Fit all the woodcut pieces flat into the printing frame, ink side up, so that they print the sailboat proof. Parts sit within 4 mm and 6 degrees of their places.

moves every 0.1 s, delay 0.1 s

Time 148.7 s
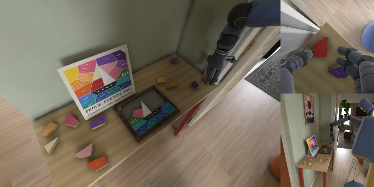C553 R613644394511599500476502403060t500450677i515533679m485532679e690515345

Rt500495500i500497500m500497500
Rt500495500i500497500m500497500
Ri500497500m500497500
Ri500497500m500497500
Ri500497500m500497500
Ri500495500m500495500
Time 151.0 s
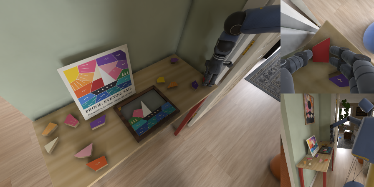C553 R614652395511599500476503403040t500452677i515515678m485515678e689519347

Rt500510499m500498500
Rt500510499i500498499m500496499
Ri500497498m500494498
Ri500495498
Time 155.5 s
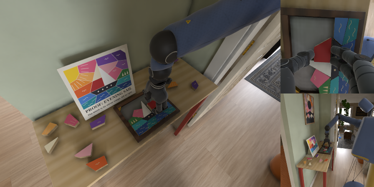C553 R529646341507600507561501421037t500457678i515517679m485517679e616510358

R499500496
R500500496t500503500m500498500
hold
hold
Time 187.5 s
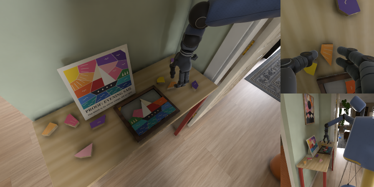C553 R562644386500600500535500406045t500465677i515533678m485533678e652510350

R500507499500500501500m500501500
R499508499e506516502
R499508499e506520502
R500508499e504518502
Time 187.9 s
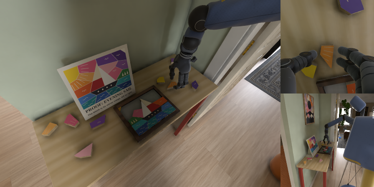C553 R562648386499600500535500406049t500464677i515535678m485534678e653514351

R500507499
R499505499
R499502499
hold
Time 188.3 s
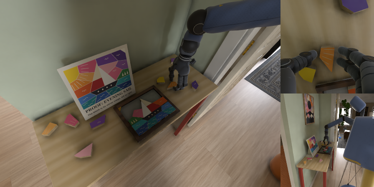C553 R562651386500600500535500406049t500464677i515535678m485534678e654518352

hold
hold
Rt500506500i500494500m500495500
hold
Rt500506500i500494500m500495500
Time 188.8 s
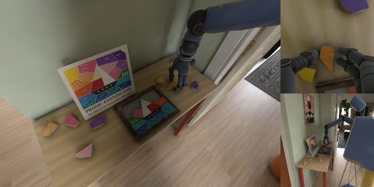C553 R562651386499600500535500406043t500467677i515532678m485532678e654519352

Rt500506500i500494500m500495500
Rt500506500i500494500m500495500
Rt500506500i500494500m500495500
Rt500502499i500498499m500499499
Rt500505498i500496498m500497499
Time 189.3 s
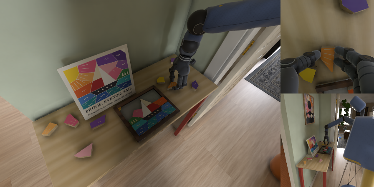C553 R562651386499600500535500406032t500472677i515527679m485527679e654519352

Rt500506497m500496498
Ri500495499
hold
Rt500506499
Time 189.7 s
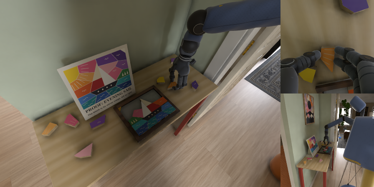C553 R562651386499600500535500406031t500473676i515526678m485527678e654519352

hold
R499494499
R499485499
R495475496
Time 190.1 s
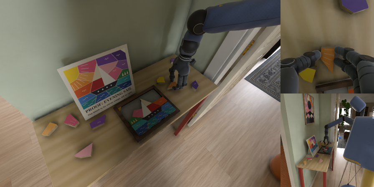C553 R562650386500600500535500406031t500473677i515526678m485527678e654518351

R488467491501498500500
R480471484500496499500
R472486475500493499500e481490507
R466497469500492500500e476495510
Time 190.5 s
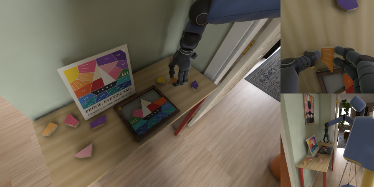C553 R558639383500600500538501407031t500473677i515526678m485527678e653512351

R465500468499492500500e475498511
R466501468499492500500e473500511
R467503470499492500500e473501511
R474505478500493500500
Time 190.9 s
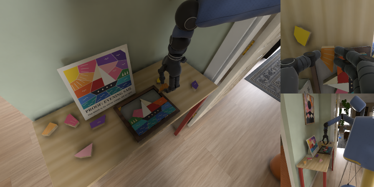C553 R543639369500600500549500413031t500473677i515526678m485527678e641510355

R484509486500496500500
R494509493
R498505496
hold
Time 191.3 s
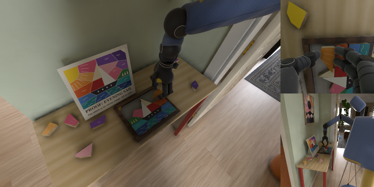C553 R536643362501600500555500416031t500473677i515526678m485527678e633512358

R499498499
hold
R500499499500499500500
R502501499500498500500
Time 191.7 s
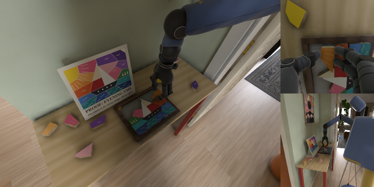C553 R535643362500600500555500416031t500473677i515526678m485527678e633512358

R502503499m500496500
R500504500501499501500t500505499
R499504500
R500504498
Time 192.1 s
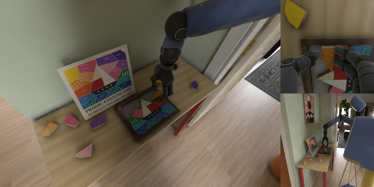C553 R536645363499600500557501417031t500473677i515526678m485527678e634513358

R500502498
hold
hold
R499499498
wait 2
R500499498
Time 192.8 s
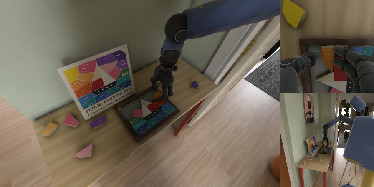C553 R536646362499600501556501417031t500473677i515526678m485527679e634514359

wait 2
R499499499
hold
R500499498
R501498497
R501498497
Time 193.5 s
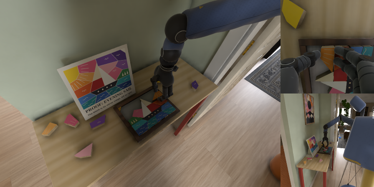C553 R537646362499600500556501417031t500473677i515526678m485526679e634514359

R501498497500501500500
R500498497
R499498497
R499499497
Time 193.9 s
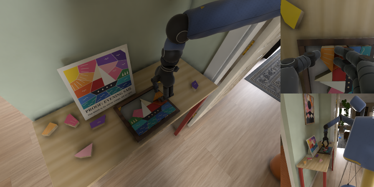C553 R537646361499600500556501417031t500473677i515526678m485526679e635514358

R500499497
hold
hold
hold
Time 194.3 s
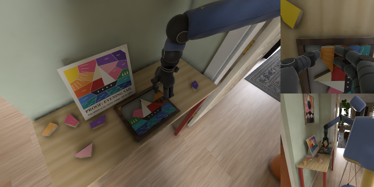C553 R537646360499600500556501417031t500473677i515526678m485526679e635514358

hold
R499498499
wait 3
R499499499
hold
R498499498500500501500
R499499498
R500499498
hold
